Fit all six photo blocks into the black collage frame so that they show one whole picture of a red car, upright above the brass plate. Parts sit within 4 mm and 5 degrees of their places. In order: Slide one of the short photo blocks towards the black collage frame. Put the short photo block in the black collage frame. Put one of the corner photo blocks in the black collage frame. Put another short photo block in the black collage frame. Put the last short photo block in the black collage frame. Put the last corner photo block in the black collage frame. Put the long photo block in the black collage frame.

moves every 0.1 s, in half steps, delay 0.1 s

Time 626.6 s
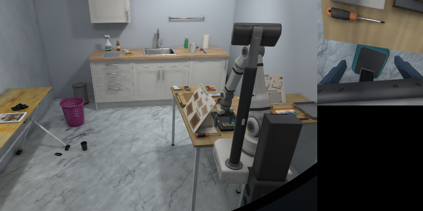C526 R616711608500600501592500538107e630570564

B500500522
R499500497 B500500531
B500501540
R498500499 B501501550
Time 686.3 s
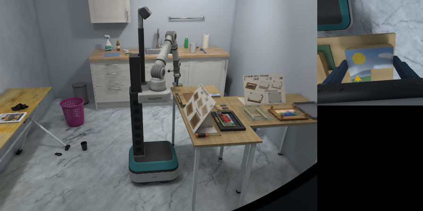C526 R546732868499600501484498599099e529593825

R576494428498548499500
R588500411500558500500
R588498401500560500500
R587496396500562500500
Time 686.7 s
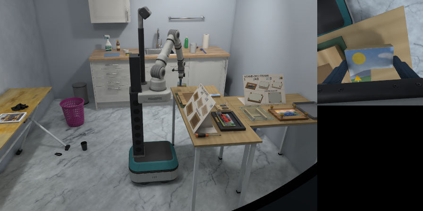C526 R560729856499600501513499599099e537590816

R585498397498562499500
R585502397498562499500
R585506396498562499500
R587504396498562499500
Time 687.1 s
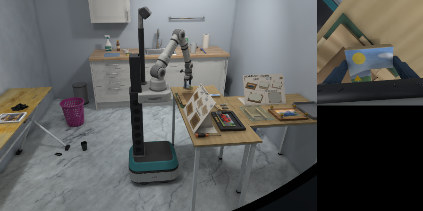C526 R578729836499600502554499584099e548588804

R587498396498562499500
R585494397498562499500
R581494396499562497500
R576496392499560497500
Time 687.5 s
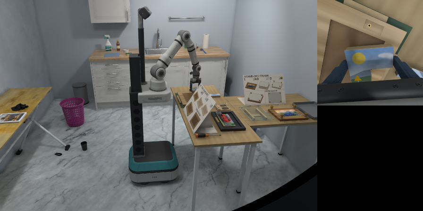C526 R598729813500600502587499549099e560589788

R573498389500560500500
R573498387500562500500
R576498384498562499500
R575502384498562499500
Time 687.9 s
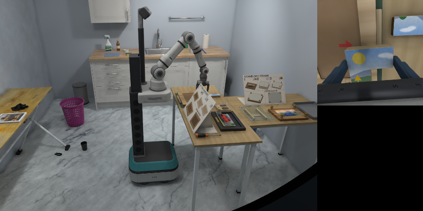C526 R611729794501600502599499513099e566590778

R573504383498562499500
R568502384498562499500
R565498387498562499500
R561496392500562500500
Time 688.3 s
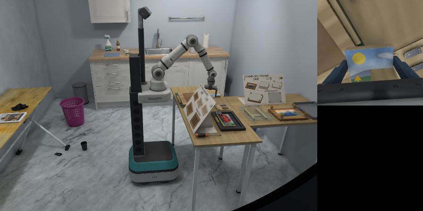C526 R628729767501600501594499465099e574595761

R559498391500562500500
R561496385498562499500
R562496377498560499500
R561498375498560499500
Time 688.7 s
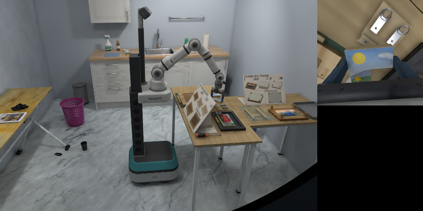C526 R640729747501600500573499432099e577600751

R558502376500562500500
R554504381500562500500
R549506390498558499500
R540514406499548497500
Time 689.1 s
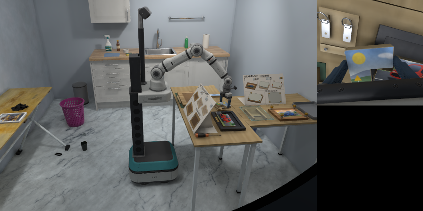C526 R652729722501600500538500408099e582609737

R531524426499536497500
R519528456500520500500
R508522482500508500500
R501512498
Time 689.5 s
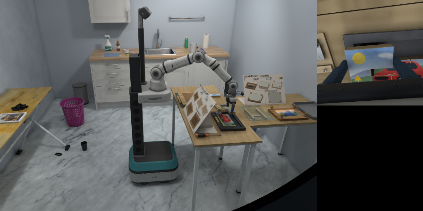C526 R659733706501600499512499401099e585620729

hold
hold
hold
hold
R499500497
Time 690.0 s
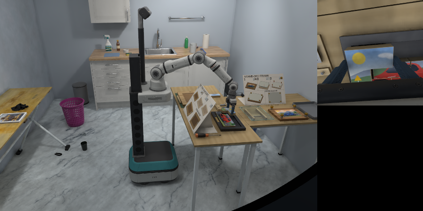C526 R659735706501600499512499401099e586621729

R499504497
R499510497
R498512499
R498510499
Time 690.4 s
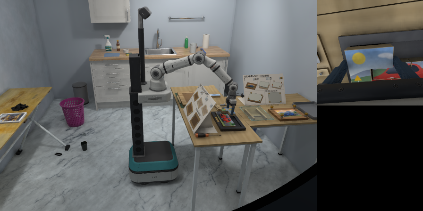C526 R659736705501600499512499401099e586621728

R497508497
R496508494
R495508496
R496510499
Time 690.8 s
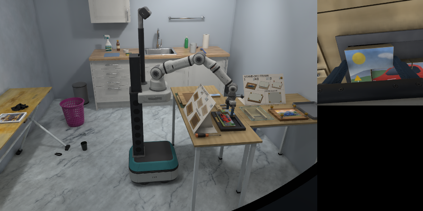C526 R658738704501600499512499401099e586623728

R498512499
R500512500
R500512500
R502512501
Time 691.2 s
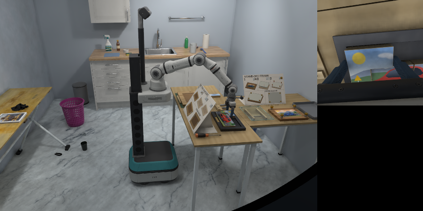C526 R658741704501600499512499401099e587624727

R502510501
R500506500
hold
hold
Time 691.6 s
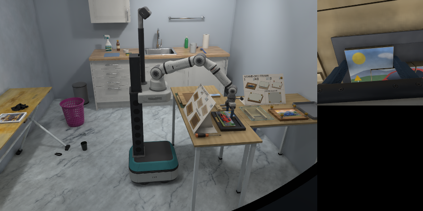C526 R658742704501600499512499401099e587625727

R500502500
hold
R500500500500500500500
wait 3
R500500500500500500514
R500500500500500500508
hold
hold
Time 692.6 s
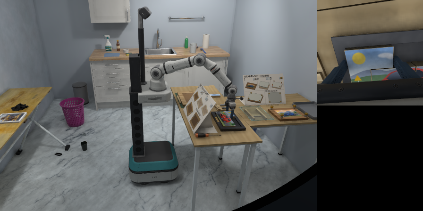C526 R658743704501600499512499401105e587625727

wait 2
R498486499
R496474501500500500460
R497456503500500500460
R497452514500500500460
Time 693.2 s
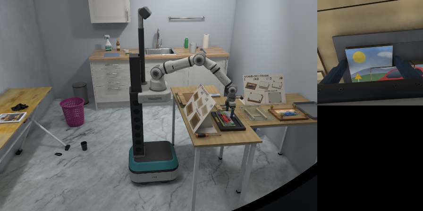C526 R658740704502600499512499401104e587623728

R495464547500500500466
R487484582
R486496613
R487500628
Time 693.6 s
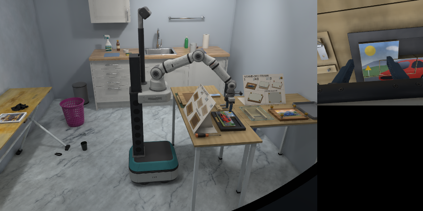C526 R657733713502600499512499401068e585616733

R485502634500498500500
R482500635
R481498633
R479494632
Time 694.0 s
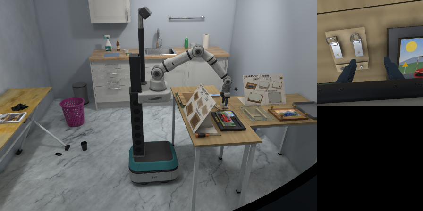C526 R653734739502600498512498401061e584610747

R478496630
R481500628502498501500
R484500630
R485500634
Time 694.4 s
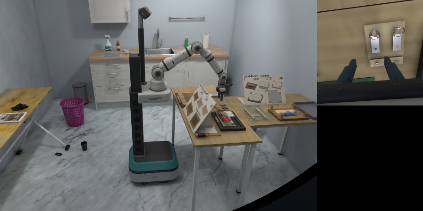C526 R649733766502600498513498401061e583607762

R481500635
R477504633
R475502633
R478502630502498501500
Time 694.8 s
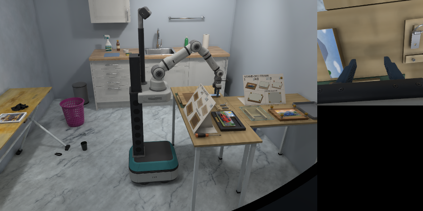C526 R646733793502600499513498401061e581607777

R484506606
R492516575
R497522541500500500500
R498520518
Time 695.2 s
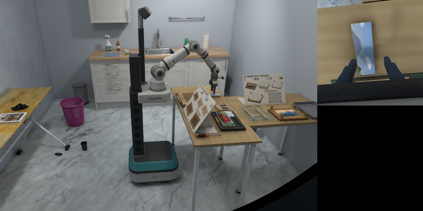C526 R642736816501600499514499401061e579612791

R499512504
R500504500
hold
hold
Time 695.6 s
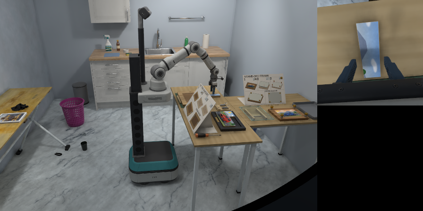C526 R642738817501600499514499401061e580613791

R501506498
R501512498
R499522497
R499526497
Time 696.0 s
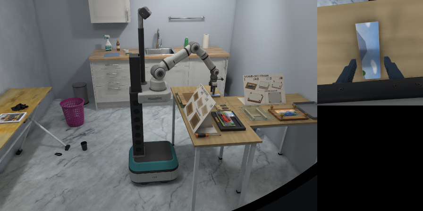C526 R642740817501600499514499401061e580614791

R498526499
R500520500
R499512502
R500506500
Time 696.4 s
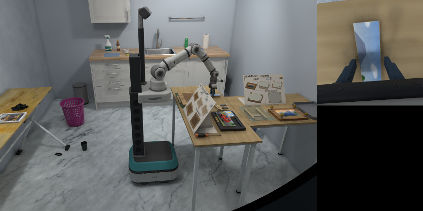C526 R642744817501600499514499401061e582617792

hold
R500502500
R498500499500500500460
R498500499500500500460
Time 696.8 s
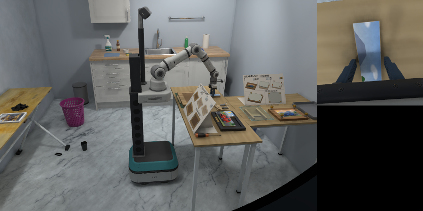C526 R642745817501600499514499401061e582618792

R500500500500500500460
R500500500500500500460
R500500500500500500490
R500500500500500500490
R500500500500500500490
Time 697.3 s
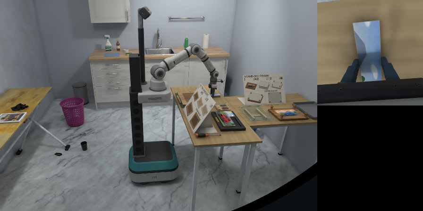C526 R642745817501600499514499401048e582617792

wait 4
R500488500
R501470498
R499440496
R499418491500498500500
R503422480500494500500
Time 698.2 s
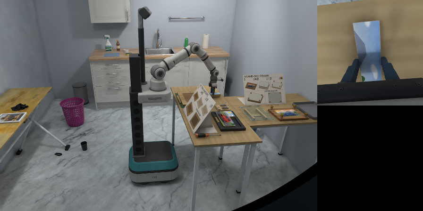C526 R642737816501600499514499401048e579611790

R507444460500488500500
R512472426500478500500
R516486396500468500500
R518496375500462500500
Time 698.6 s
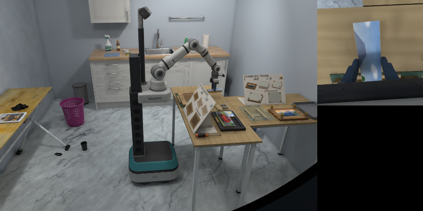C526 R644727806502600499525499403048e577604782

R519500372500460500500
R523504367499460502500
R525502361498460499500
R524500358498460499500
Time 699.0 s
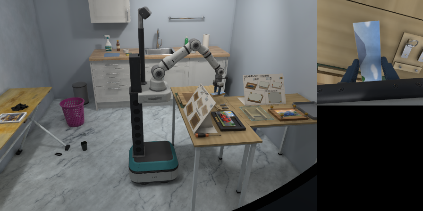C526 R647727783501600500548500412048e580604771

R518498363498460499500
R519496367500460500500
R518494369500460500500
R516496368498460499500
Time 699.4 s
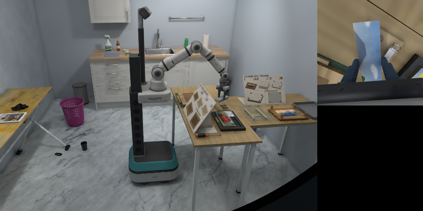C526 R651727756501600500571499429048e582605756

R514500368498458499500
R514504368498458499500
R517502367500460500500
R517498367500460500500
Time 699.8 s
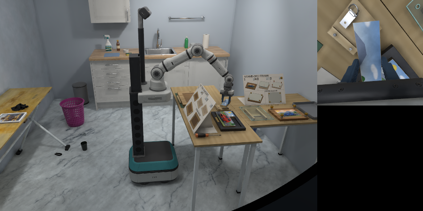C526 R654727729501600501588499452048e583609741

R517496367500460500500
R517500367498460499500
R519504367499460497500
R521504368499460497500
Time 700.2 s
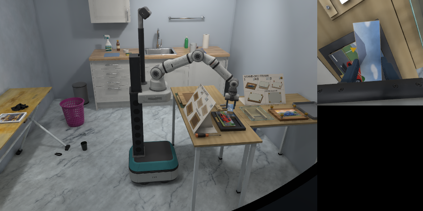C526 R658727703501600501598500479048e584618727

R519506372500462500500
R516514389500468500500
R511524415498476499500
R507524454498486499500
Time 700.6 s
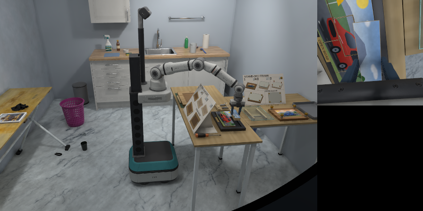C526 R661729677500600502600499505048e585634714

R504520487
R502512501
hold
hold
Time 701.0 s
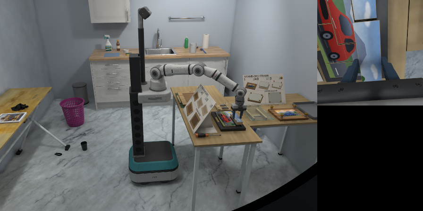C526 R662733671500600501599499511048e585641711

R499500502
hold
R501500503
R503504503501498498500
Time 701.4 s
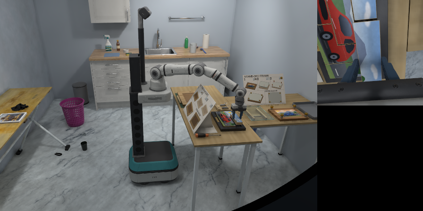C526 R662733672501600501599499511048e586641711

R503508503
R500510500
R499510497
R496510499
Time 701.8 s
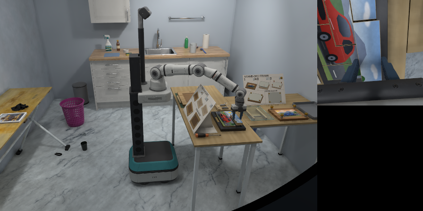C526 R662735672501600501599499512048e586642711

R496510501
R495508503
R497508503
R499508502
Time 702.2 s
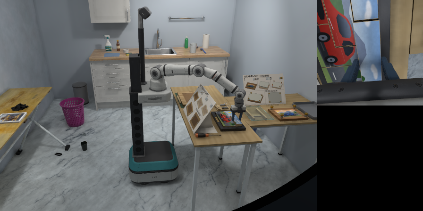C526 R662738672501600501599498512048e586643711

R502510501
R502512501
hold
R500508500500500500500
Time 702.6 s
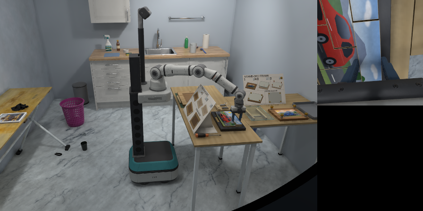C526 R662739672501600501599499512048e586644711

hold
hold
hold
R500500500500500500500
hold
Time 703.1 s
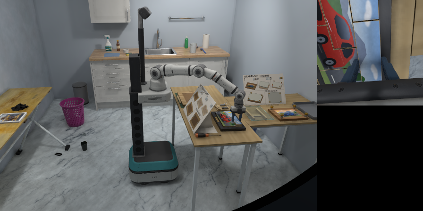C526 R662739672501600501599499511048e586644711

hold
hold
R500500500500500500515
R500500500500500500509
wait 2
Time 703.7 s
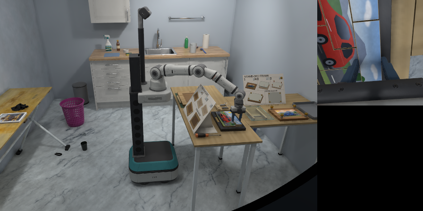C526 R662740672501600500599499511050e586644711

hold
hold
R498492499
R496482501502500501540
R494456504502500501540
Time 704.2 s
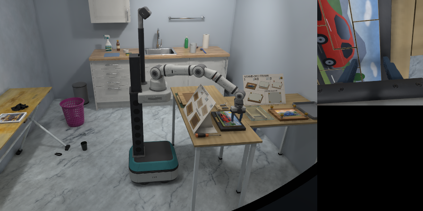C526 R662739672501600501599499511057e586643711

R491432509500500500540
R473414523500500500540
R453408535500500500540
R437408542500500500540
